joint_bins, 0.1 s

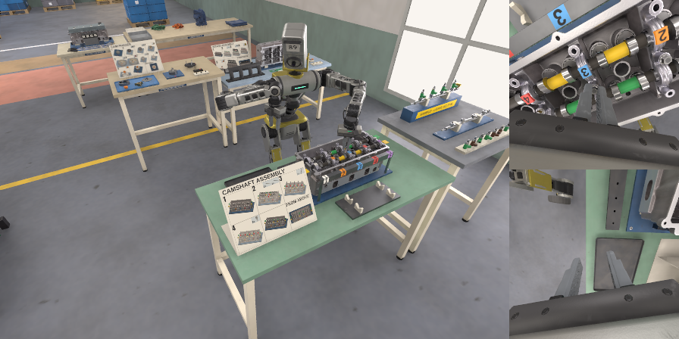R joints 101 69 -76 125 -72 107 129, 327 -267 264, 0 0 -100, 94 35 0, 40. L joints 97 6 -95 51 -81 91 -168, 561 40 189, 0 0 -100, -55 -84 0, 9. Torso joints 411. Base. Camera 1554 -848 1042, -73 27 -62, 37 93 -3

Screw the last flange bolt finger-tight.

128 128 128 128 128 128 128 92 128 128 128 127 128 128 128 92 128 128 128 128
